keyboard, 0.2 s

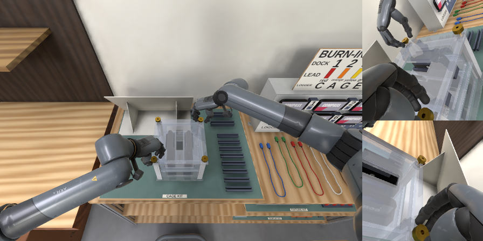R 92 589 476, 1 100 0, -93 1 36, 27, tips 17 25 124, 25 68 125, 6 68 125, -15 69 121. L -101 587 281, 1 100 -1, -64 0 -76, 27, tips 17 -25 124, 26 -69 124, 6 -68 125, -15 -69 121. Base. Head -1 52. Camera 815, 0 78 62, 100 0 0

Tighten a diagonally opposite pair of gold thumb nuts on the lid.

R> r1 q22 L> w1 q21 x1
